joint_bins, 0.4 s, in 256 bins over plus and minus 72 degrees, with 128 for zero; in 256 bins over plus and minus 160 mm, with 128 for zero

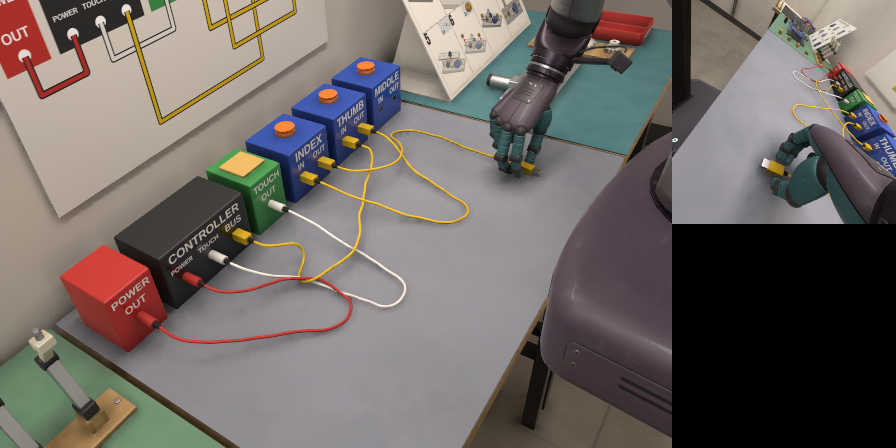R joints 47 76 -11 66 -142 -73 24, 391 -336 815, -2 0 -100, 16 99 0, 25, tips 15 27 124, 24 67 126, 6 67 125, -10 40 66, -21 39 59. Torso joints 789. Base. Camera 43 451 1394, 55 -54 -64, -75 -66 -8

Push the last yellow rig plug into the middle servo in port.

128 128 128 128 128 128 128 21 128 132 128 128 121 127 128 123 128 128 128 128 128 128 128 128 128 128 128
